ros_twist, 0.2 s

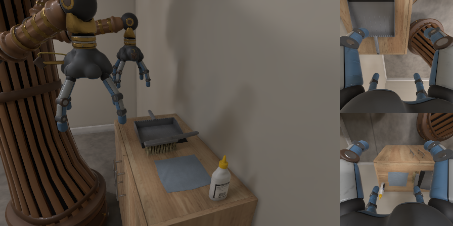R 642 -254 311, 1 2 -100, -1 100 2, 187, tips 0 -104 179, 104 0 179, 0 103 179, -103 0 179. L 452 206 280, 0 0 -100, 0 -100 0, 187, tips 0 104 179, 104 0 179, 0 -104 179, -103 0 179. Camera 1070 -666 552, -37 84 -39, 91 42 5

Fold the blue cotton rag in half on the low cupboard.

right_twist: {linear: {x: 0.096, y: 0.062, z: 0.022}, angular: {x: 0.17, y: -0.16, z: 0.08}}
right_gripper: {position: 0.171}
right_thumb: {thumb_x: 0.000, thumb_y: 0.015, thumb_z: 0.001}
right_index: {index_x: -0.029, index_y: 0.000, index_z: 0.002}
right_middle: {middle_x: 0.000, middle_y: -0.029, middle_z: 0.002}
right_ring: {ring_x: 0.029, ring_y: 0.000, ring_z: 0.002}
left_twist: {linear: {x: 0.000, y: 0.000, z: 0.000}, angular: {x: 0.00, y: 0.00, z: 0.00}}
left_gripper: {position: 0.170}
left_thumb: {thumb_x: 0.000, thumb_y: -0.015, thumb_z: 0.001}
left_index: {index_x: -0.026, index_y: 0.000, index_z: 0.002}
left_middle: {middle_x: 0.000, middle_y: 0.026, middle_z: 0.002}
left_ring: {ring_x: 0.026, ring_y: 0.000, ring_z: 0.002}
